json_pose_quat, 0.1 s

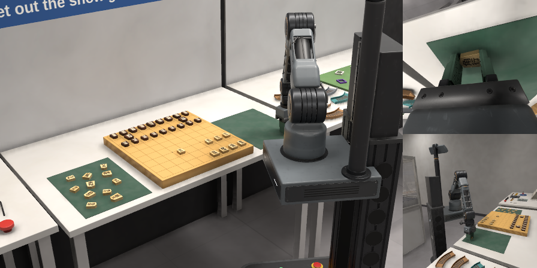R 11 -420 16, 0 0 -100, 88 48 0, 35. Base. Camera 518 1542 968, -7 -90 -44, -100 9 -3
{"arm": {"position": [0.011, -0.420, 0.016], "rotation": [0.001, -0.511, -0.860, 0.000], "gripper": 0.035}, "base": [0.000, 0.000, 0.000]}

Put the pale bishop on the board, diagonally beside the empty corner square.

{"arm": {"position": [0.011, -0.420, 0.028], "gripper": 0.028}}
